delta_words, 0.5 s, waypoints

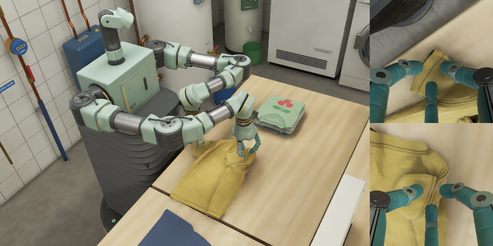R 139 1036 1004, 6 100 -1, 44 -3 -90, 26, tips 0 -21 147, 18 11 147, -18 11 147. L -54 1068 1108, 0 100 0, 63 0 78, 28, tips 0 22 147, 19 -11 147, -19 -11 147. Base. Camera 1900, -6 65 75, 100 9 0

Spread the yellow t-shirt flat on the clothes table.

R right 6 down 5 away 5 cw 1 open 1t500500500i500500500m500500500 L down 3 tipaway 0 open 1t500499500i500500500m500500500 B500500500
